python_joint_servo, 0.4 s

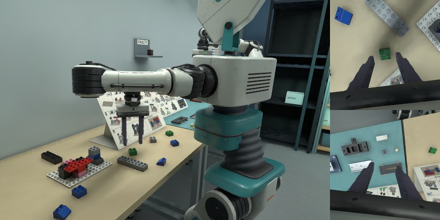R joints 125 50 -98 98 -65 105 -131, 430 -260 293, 0 0 -100, 0 100 0, 57. L joints 100 77 -107 136 86 -83 39, 309 295 60, 0 0 -100, 34 94 0, 56. Torso joints 301. Base. Camera -449 770 438, 73 -63 -25, -64 -76 4
right.servo_j([2.176, 0.872, -1.716, 1.703, -1.143, 1.834, -2.283])
right.gripper.move(0.057)
left.servo_j([1.749, 1.344, -1.875, 2.372, 1.505, -1.450, 0.677])
left.gripper.move(0.056)
torso.move(0.301)
base.move(0.000, 0.000, 0.000)

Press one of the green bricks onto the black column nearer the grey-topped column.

left.servo_j([1.650, 1.319, -1.924, 2.346, 1.391, -1.361, 0.693])
